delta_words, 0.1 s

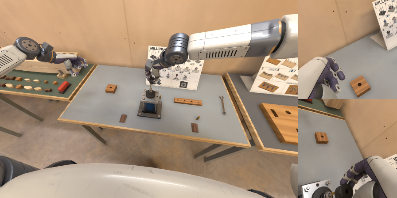R 17 367 409, -1 100 0, -60 -1 80, 22, tips 15 27 124, 24 63 126, 6 64 125, -10 43 56, -22 42 51. L -382 391 500, 37 92 -12, -30 0 -95, 30, tips 16 -16 107, 16 -78 108, 6 -43 74, -10 -40 66, -22 -39 59. Camera 648, 0 79 61, 100 0 0

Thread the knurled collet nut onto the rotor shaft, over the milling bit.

R left 8 down 2 ccw 1 tipleft 1 close 15t501515496i498491497m500494497r500500500l500500500 L right 0 close 1t500501500i499501500m500500500r500500500l500500500
